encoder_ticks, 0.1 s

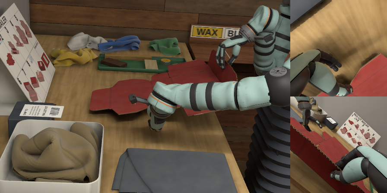R joints 19 -3 -45 141 37 -148 95, 328 -12 164, 13 15 -98, 99 6 14, 0, tips 13 34 104, 18 43 105, 3 43 105. L joints 56 51 -59 66 141 -70 134, 569 174 64, 22 -96 -14, 23 -9 97, 45, tips 13 -11 105, 18 -69 105, 4 -68 105. Torso joints 260. Base. Camera 615 1386 645, -2 -92 -40, -100 -1 7
2259,2015,1534,3657,2465,369,3124,0,13,34,104,18,43,105,3,43,105,2685,2625,1374,2796,3647,1249,3567,45,13,-11,105,18,-69,105,4,-68,105,260,0,0,2048

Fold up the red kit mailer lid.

2259,2014,1534,3657,2466,368,3124,0,17,62,89,16,24,96,4,34,100,2693,2589,1371,2787,3625,1279,3568,42,13,-12,105,18,-67,105,4,-67,105,260,0,0,2048
